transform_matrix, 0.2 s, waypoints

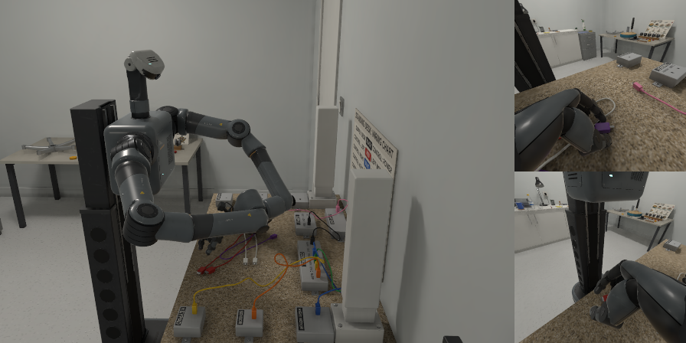R 298 -246 134, -40 -35 -85, -53 84 -10, 11, tips 17 27 123, 25 66 125, 6 44 75, -13 40 66. L 462 111 14, 25 47 -85, 94 -32 10, 11, tips 18 -27 124, 25 -65 125, 6 -44 75, -13 -40 67. Base. Camera 497 -1399 808, -3 94 -34, 100 3 0
right matrix: -0.746 -0.532 -0.399 0.298 -0.412 0.841 -0.350 -0.246 0.522 -0.097 -0.847 0.134; gripper: 0.011; thumb: 0.017 0.027 0.123; index: 0.025 0.066 0.125; middle: 0.006 0.044 0.075; ring: -0.013 0.040 0.066
left matrix: 0.223 0.943 0.247 0.462 0.821 -0.318 0.474 0.111 0.525 0.097 -0.845 0.014; gripper: 0.011; thumb: 0.018 -0.027 0.124; index: 0.025 -0.065 0.125; middle: 0.006 -0.044 0.075; ring: -0.013 -0.040 0.067
base: 0.000 0.000 0.000

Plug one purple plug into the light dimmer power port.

right matrix: -0.746 -0.532 -0.399 0.297 -0.412 0.841 -0.350 -0.246 0.523 -0.097 -0.847 0.133; gripper: 0.012; ring: -0.013 0.041 0.066
left matrix: 0.225 0.943 0.244 0.459 0.822 -0.319 0.473 0.108 0.524 0.094 -0.847 0.012; gripper: 0.010; thumb: 0.015 -0.028 0.123; index: 0.025 -0.064 0.125; middle: 0.006 -0.043 0.074; ring: -0.013 -0.040 0.066
